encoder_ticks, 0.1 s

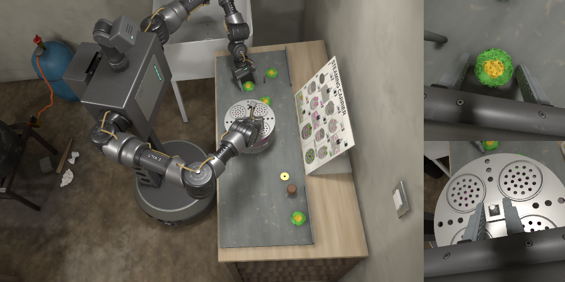R joints 91 18 -99 92 -41 22 -113, 504 58 172, -20 68 -71, 96 28 0, 26. L joints 92 63 -123 123 -40 -19 -85, 433 331 27, 26 -25 -93, -69 -72 0, 72. Torso joints 730. Camera 744 -729 1506, -24 43 -87, 96 26 -14
3078,2247,922,3095,1587,2299,757,26,3090,2769,644,3448,1592,1831,1082,72,730

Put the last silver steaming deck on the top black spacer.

3079,2247,921,3094,1586,2302,754,40,3090,2770,644,3447,1593,1831,1081,52,730
